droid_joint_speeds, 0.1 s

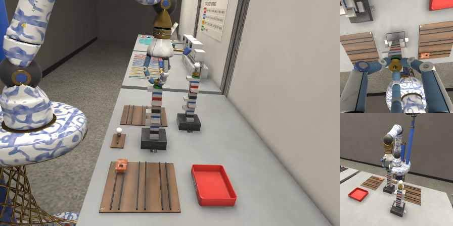R joints -27 15 -22 97 6 69 130, 487 65 266, 0 1 -100, -60 -80 -1, 23, tips 0 -22 146, 15 9 145, -17 10 146. Torso joints 581. Base. Camera 441 -706 513, 12 89 -43, 99 -8 10

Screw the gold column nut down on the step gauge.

[-0.15, 0.01, -0.21, 0.01, 0.09, 0.00, 1.58, 0.94, 0.000, 0.000, 0.000, 0.000, 0.000, 0.000, 0.000, 0.000, 0.000, 0.000, 0.000, 0.000, 0.00]
